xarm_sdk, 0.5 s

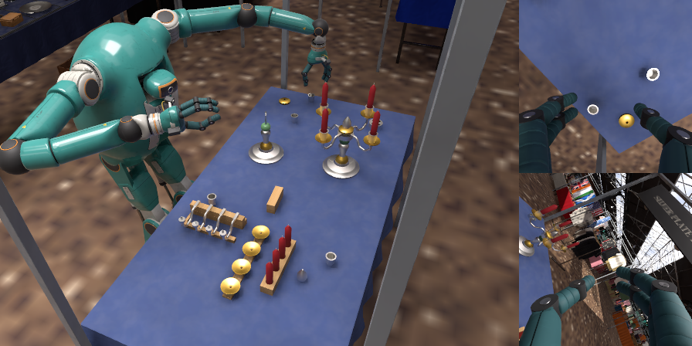R 484 -232 1204, 81 57 9, 11 -31 95, 29, tips 0 -24 145, 12 23 147, -12 23 147. L 550 535 919, 0 0 -100, -64 -77 0, 79, tips 0 49 145, 12 -48 147, -12 -47 146. Base. Camera 1023 -1123 1883, -31 69 -66, 92 40 -2
right.set_servo_cartesian([483.9, -232.1, 1204.3, 84.7, -18.4, 126.8])
right.set_gripper_position(199)
right.move_thumb(0.0, -23.7, 145.2)
right.move_index(11.5, 22.8, 146.5)
right.move_middle(-11.5, 22.9, 146.6)
left.set_servo_cartesian([550.2, 535.2, 918.6, 180.0, -0.1, -40.1])
left.set_gripper_position(536)
left.move_thumb(0.0, 49.1, 145.2)
left.move_index(11.5, -47.6, 146.7)
left.move_middle(-11.5, -47.4, 146.4)
base.move(0.0, 0.0, 0.0)

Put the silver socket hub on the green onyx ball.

right.set_servo_cartesian([483.6, -231.4, 1204.4, 84.8, -18.4, 126.8])
right.set_gripper_position(201)
right.move_thumb(0.0, -24.2, 146.0)
right.move_index(11.5, 23.4, 146.5)
right.move_middle(-11.5, 23.4, 146.8)
left.set_servo_cartesian([550.4, 535.4, 918.4, 179.9, -0.1, -40.1])
left.set_gripper_position(540)
left.move_thumb(0.0, 49.2, 145.2)
left.move_index(11.5, -48.4, 146.7)
left.move_middle(-11.5, -48.4, 146.4)
base.move(16.9, 35.4, -3.1)
